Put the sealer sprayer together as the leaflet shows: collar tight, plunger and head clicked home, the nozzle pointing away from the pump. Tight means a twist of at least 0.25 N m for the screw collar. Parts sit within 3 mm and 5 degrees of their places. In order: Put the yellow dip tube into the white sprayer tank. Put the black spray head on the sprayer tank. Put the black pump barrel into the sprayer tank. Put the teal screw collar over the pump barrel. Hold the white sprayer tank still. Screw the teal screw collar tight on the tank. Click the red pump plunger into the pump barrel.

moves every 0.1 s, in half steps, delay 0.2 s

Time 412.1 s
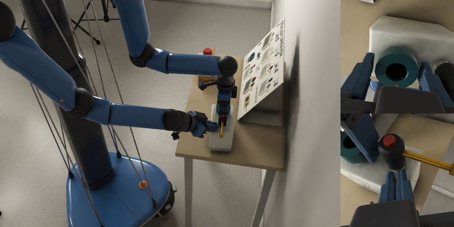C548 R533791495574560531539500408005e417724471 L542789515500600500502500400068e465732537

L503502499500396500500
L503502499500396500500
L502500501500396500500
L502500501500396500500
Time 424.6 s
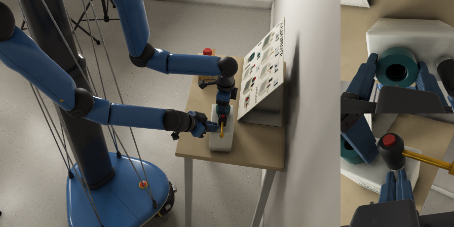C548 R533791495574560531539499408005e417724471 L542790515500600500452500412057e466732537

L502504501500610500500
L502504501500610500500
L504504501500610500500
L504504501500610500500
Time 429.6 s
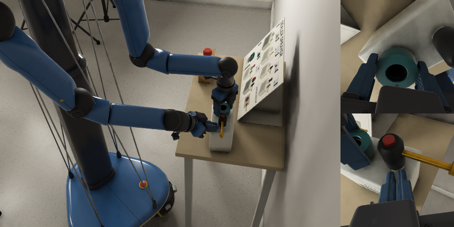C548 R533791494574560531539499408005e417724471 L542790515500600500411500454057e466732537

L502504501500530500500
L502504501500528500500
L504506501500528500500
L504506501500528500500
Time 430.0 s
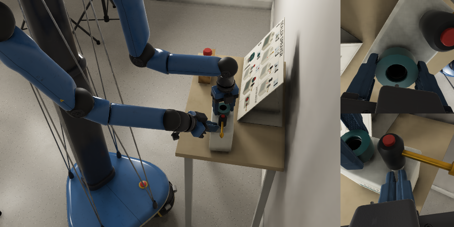C548 R533791494574560531539499408005e417724471 L542791515500600500402500478057e466732537

L504506501500528500500
L504504501500528500500
L504504501500528500500
L502504501500528500500
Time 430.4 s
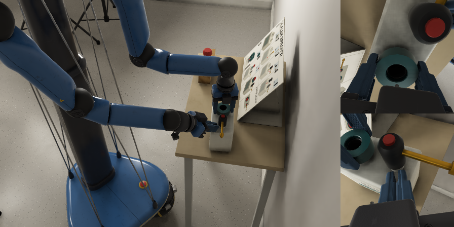C548 R533791494574560531539499408005e417724471 L542791515500600500400500500057e466732537

L500504500500520500500
hold
hold
L503500499500500500500
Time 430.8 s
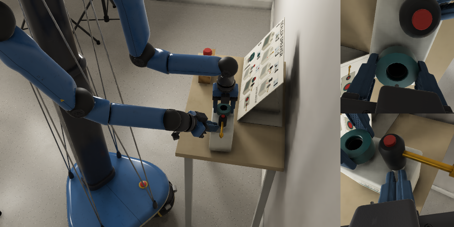C548 R533791495574560531539499408005e417724471 L542791515500600499401500510056e466732537

hold
hold
hold
L503500499500500500514
L501500498500500500511
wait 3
L502502501
hold
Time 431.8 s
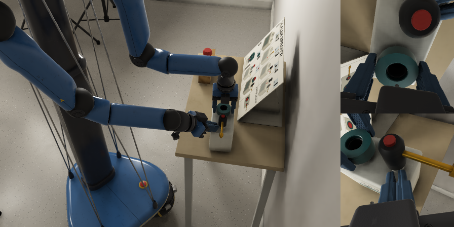C548 R533791495574560531539499408005e417724471 L542790515500600499401500510067e466732537

R490510499 L503486499502502501500
R486496498 L503466499
R479482493 L502454507497490501500
R472466489 L498454518496474501503
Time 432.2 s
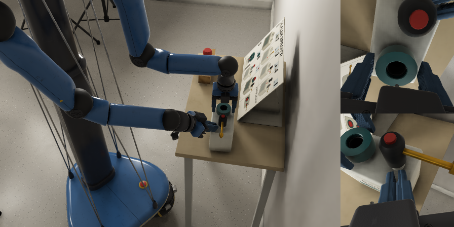C548 R532791494573561531539500408005e415725471 L543787515500600500401500511067e466732537

R461462485 L493470534496468501500
R455462484 L492488552496466501500
R462468486 L492500565496464499497
R476478488 L493506569496464499500
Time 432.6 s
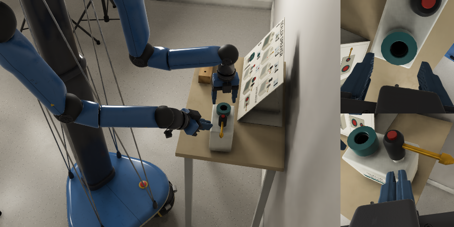C548 R524783491573561531539500408005e403729469 L542780522500600496401500489070e464732538

R490490493 L495506570496466499500
R497498497 L493508569496466499500
L491506568496466499500
L491504568496466499500
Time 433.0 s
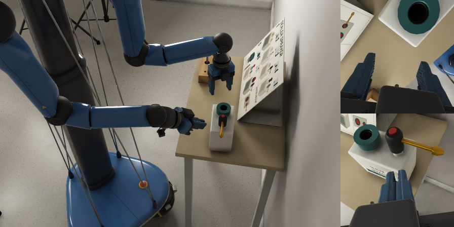C548 R520780489573561531539500408005e399730469 L540781538502600493407500463065e459732539

L489506568499466497500
L491506568499466497500
L493506569497464497500
L494506572497464497500
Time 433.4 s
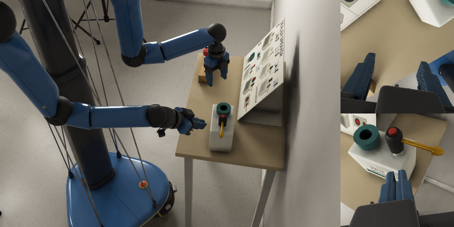C548 R520780489573561531539500408005e399730469 L538783553506599491420499440065e457732538

L494506572499466497500
L494506572499466496500
L494506572499466496500
L495506570499466497500
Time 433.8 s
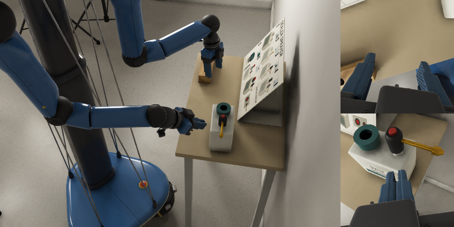C548 R520780489573561531539500408005e399730469 L537784569512599491440500420065e459732538

L495506570499466497500
L494506572499466496500
L491508573499464496500
L491506573499464496500
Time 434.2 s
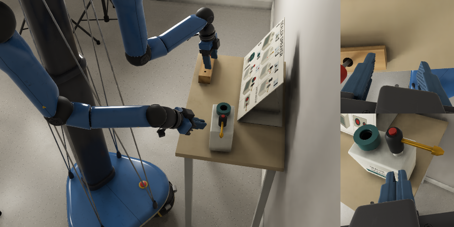C548 R520780489573561531539500408005e399730469 L535785585517598493462499407065e462732540

L492504571501466496500
L492504571501466496500
L493506567501468496500
L495506561501470496500
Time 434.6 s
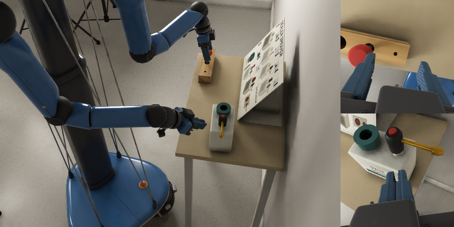C548 R520780489573561531539500408005e399730469 L533787601521598497489500401065e466732545

L497504547501476496500
L498502533501484498500
L498498518501490498500
L498498506
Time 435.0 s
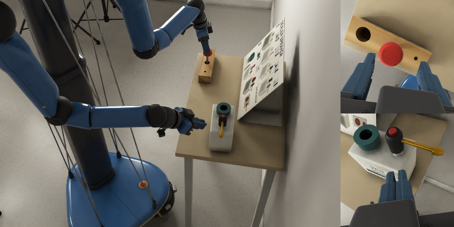C548 R520780489573561531539500408005e399730469 L533788612524597501507500400065e468731549

hold
hold
hold
hold
L498500499
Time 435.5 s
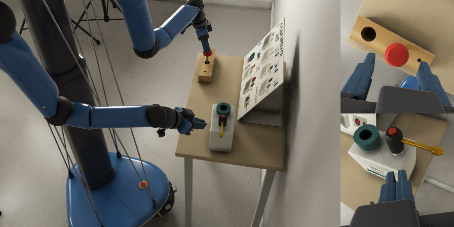C548 R520780489573561531539500408005e399730469 L532788612524597502509500400065e468731549

L497500501
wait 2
L504520499
L508540501
L508542501
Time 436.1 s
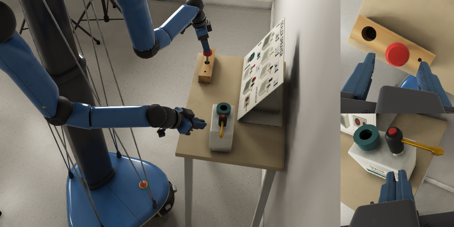C548 R520780489573561531539500408005e399730469 L532788613524597502509500400065e468731549

L508534501
L506520502
L502506501
hold
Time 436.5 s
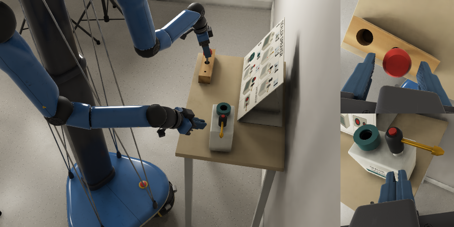C548 R520780489573561531539500408005e399730469 L534797613524597502509500400065e470731550

L498498499500502500460
L498498499500502500460
L500500500500500500460
L500500500500498500460
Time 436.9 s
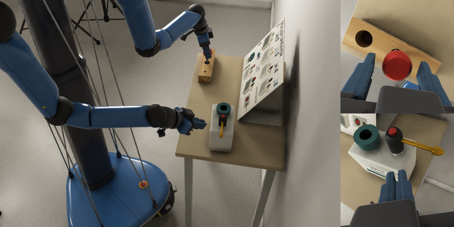C548 R520780489573561531539500408005e399730469 L534797613524597502508500400064e469731550

L500500500500500500460
L500500500500500500490
L500500500500500500490
L500500500500500500490
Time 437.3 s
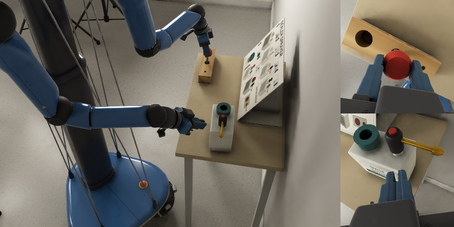C548 R520780489573561531539500408005e399730469 L534797613524597502508500400041e469731550

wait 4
L500480500
L502458501
L503442497
L504434487500502500500
L510438457500506500500
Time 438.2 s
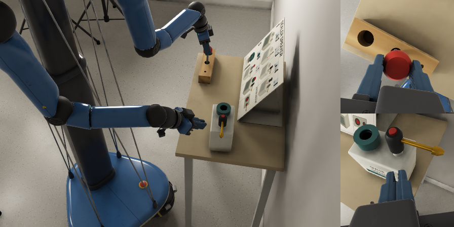C548 R520780489573561531539500408005e399730469 L534791613524597502508500400041e469731550

L516448430498508499500
L518452416500510500500
L518452411500510500500
L518452409498510499500
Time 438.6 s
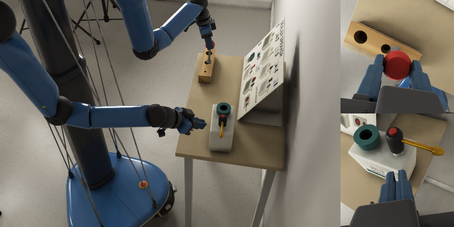C548 R520780490573561531539500408005e399730469 L537778602524597501504500400040e466732544

L516452409498510499500
L515454408498512499500
L511458407498512499500
L503460406498512499500
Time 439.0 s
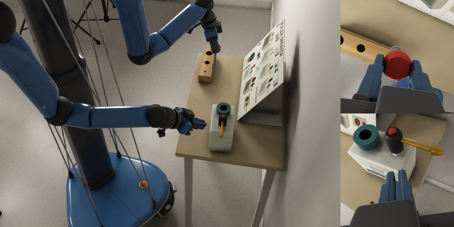C548 R520780489573561531539500408005e399730469 L541767582524597500496501400040e462732540

L495462404497512501500
L489464404497514501500
L483468402498514499500
L478474403498514499500
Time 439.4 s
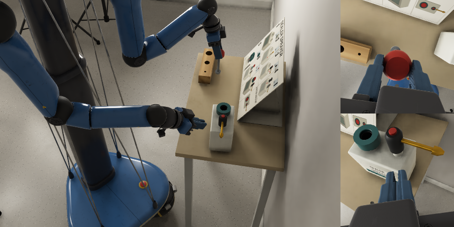C548 R520780489573561531539500408005e399730469 L541758561524597498487501401040e457732538

L475476406498514499500
L475480412498514499500
L476484419497512501500
L481490435497510501500
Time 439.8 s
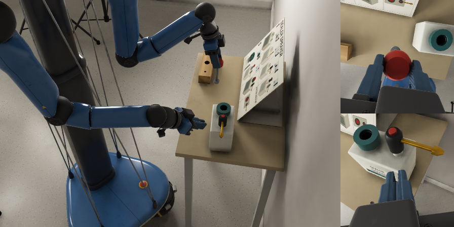C548 R520780489573561531539500408005e399730469 L536752540524597495477501403040e450731538

L487494456
L492498479
L498500493500502500500
hold
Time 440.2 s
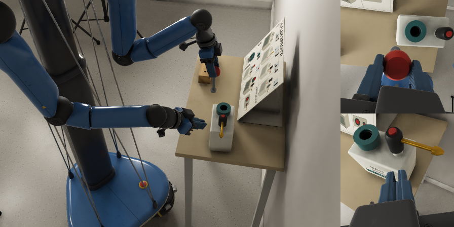C548 R520780489573561531539500408005e399730469 L532750528523597493472500404040e449731540

hold
L512506481
L527514462
L539518451
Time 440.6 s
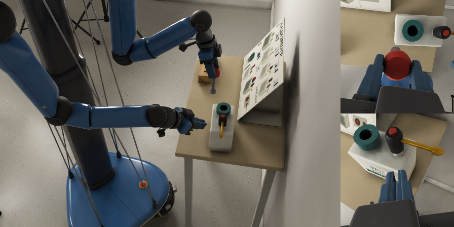C548 R520780489573561531539500408005e399730469 L533751527523597493471500404040e450731540

L542520448
L530524459498500499500
L516526476
L507524490
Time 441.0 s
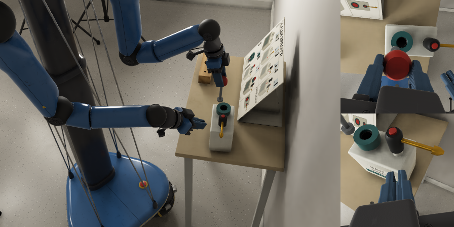C548 R520780489573561531539500408005e399730469 L541755517523597494471500404040e458732540

L501524498
L497526501
L498532499
L499552497
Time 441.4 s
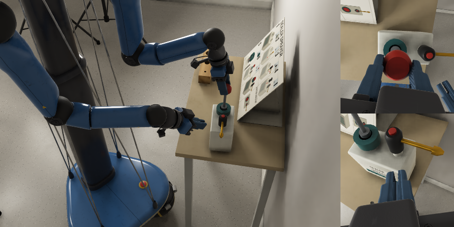C548 R520780489573561531539500408005e399730469 L542761515523597493471500404040e456732540

L499570497
L498572499
L499564502
L499548502
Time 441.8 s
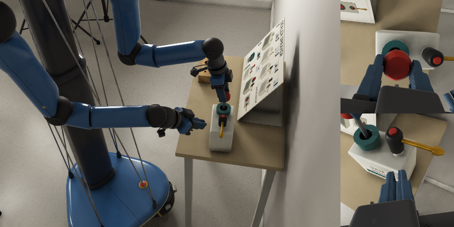C548 R520780489573561531539500408005e399730469 L542774515523597493471500404040e453732541

L497532501
L498524499
L500520500
L498516499
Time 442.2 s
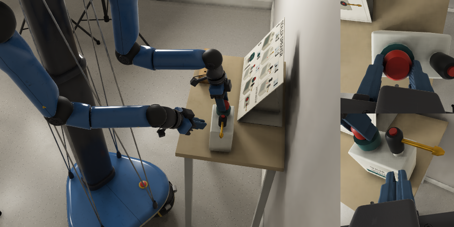C548 R520780489573561531539500408005e399730469 L542784515524597493471500404040e451732541

L498514499
L498504499
L498494499
L498490499
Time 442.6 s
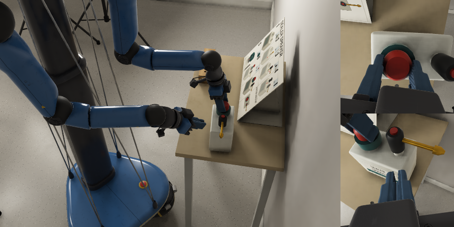C548 R520780490573561531539500408005e399730469 L542784515525597492471500404040e451732541

hold
hold
R497498501
hold
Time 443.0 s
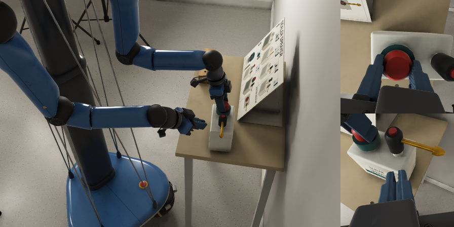C548 R521780489573561531539500408005e399730469 L542783515523597493471500404040e452732541

hold
hold
L502502501
L500506500500500500516
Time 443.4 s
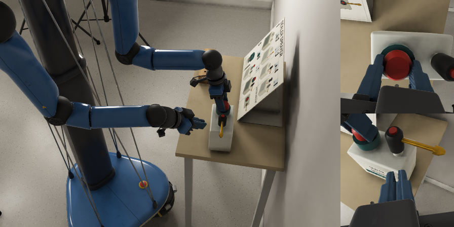C548 R520780490573561531539500408005e399730469 L542783515523597493471500404040e452732541

L500504500
L497502501
hold
L500498500
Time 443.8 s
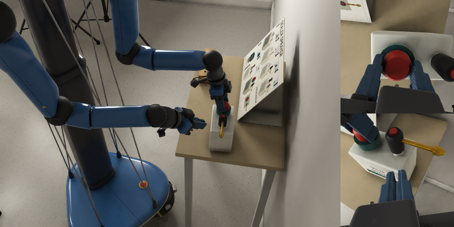C548 R520780490573561531539500408005e399730469 L542784515523597493471500404056e452732541

L500480500
L501460504
L505446518
L510442535
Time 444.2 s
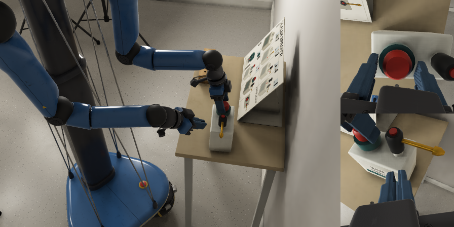C548 R520780489573561531539500408005e399730469 L542781515523597493471500404056e452732541

L515448551
L518458556
L515468545
L512480529
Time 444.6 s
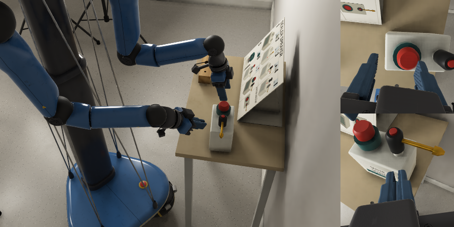C548 R520780489573561531539500408005e399730469 L545769524523597493471500404056e455732540

L506490514
L501496504
hold
hold
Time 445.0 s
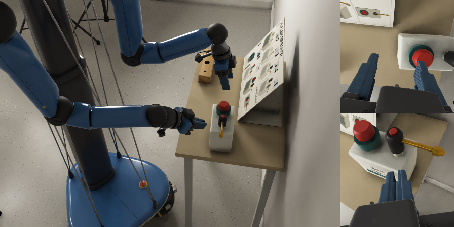C548 R520780490573561531539500408005e399730469 L547765529523597493471500404056e457732539

hold
hold
hold
hold
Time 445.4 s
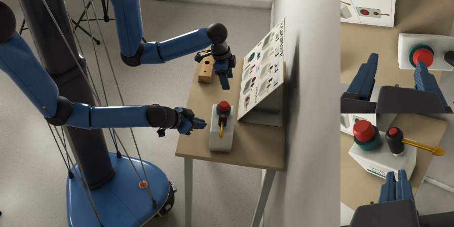C548 R520780490573561531539500408005e399730469 L547765529523597493471500404056e457732539

L500500500
hold
hold
hold
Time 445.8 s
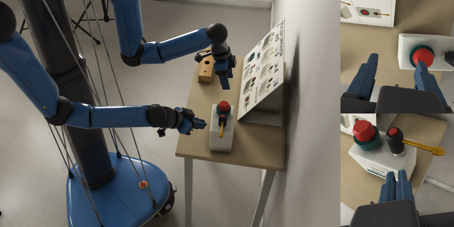C548 R520780490573561531539500408005e399730469 L547765529523597493471500404056e457732539

done
